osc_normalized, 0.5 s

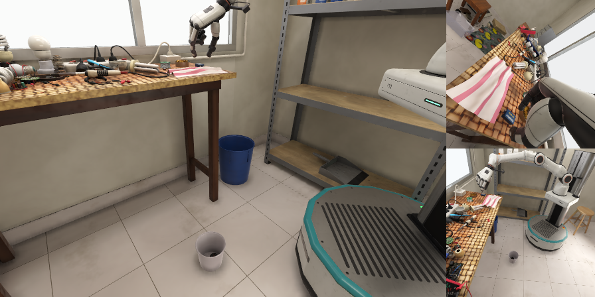R 780 -440 814, 19 -25 -95, 82 57 1, 28, tips 21 32 177, 22 100 178, 9 62 105, -14 57 94, -31 56 84. Camera 579 592 899, 8 -88 -48, -99 -10 2

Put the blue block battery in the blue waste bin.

[0.046, 0.016, -0.190, -0.036, -0.014, 0.056, 0.59, 0.000, 0.000, 0.000, 0.000, 0.000, 0.000, 0.000, 0.000, 0.000, 0.000, 0.000, 0.000, 0.000, 0.000, 0.000]
